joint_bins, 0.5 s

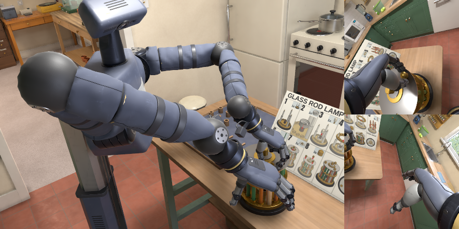R joints 6 135 -21 133 87 -22 49, 413 -372 340, 0 0 -100, 100 0 0, 96, tips 15 -12 123, 21 106 124, 4 106 125, -13 107 122, -28 104 102. L joints 89 10 -103 100 -131 70 -95, 513 -84 208, 0 0 -100, -96 28 0, 30, tips 15 -24 125, 24 -68 125, 6 -69 126, -10 -40 66, -21 -39 59. Torso joints 780. Base. Camera 287 -917 892, -8 87 -49, 99 3 -11

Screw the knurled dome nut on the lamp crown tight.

128 128 128 128 128 128 128 255 128 128 128 128 128 128 128 128 128 128 128 128 128 128 128 124 109 132 115 131 175 185 80 128 128 128 128 128 128 128 128 128 128 128 128 128 128 128 128 128 128 128
